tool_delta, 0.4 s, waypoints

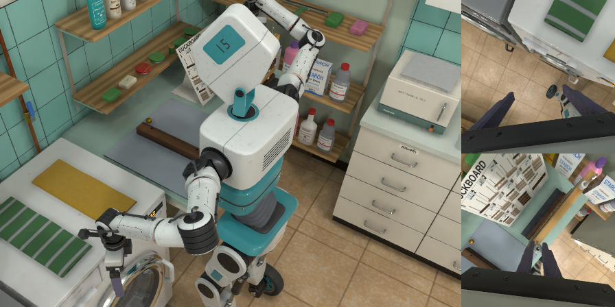R 127 1105 1762, 1 100 9, 100 -1 -2, 20. L -277 1307 771, 0 100 -1, -9 1 100, 128. Base. Camera 2254, 3 71 71, 100 -5 0

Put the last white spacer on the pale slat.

R499500510500500500480 L500500500 B500500500
